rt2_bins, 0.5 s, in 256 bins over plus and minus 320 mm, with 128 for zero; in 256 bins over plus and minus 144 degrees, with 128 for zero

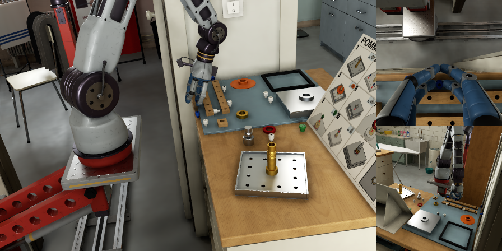R 573 249 37, -35 0 -94, -1 100 0, 0, tips 18 -5 147, 18 9 147, -18 15 147, -18 -15 147. Base. Camera 519 -952 600, 2 87 -48, 99 -8 -11

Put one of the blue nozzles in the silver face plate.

0 140 105 144 128 128 128 255 128 129 128 128 127 127 128 126 128 128 130 127 128 128 128
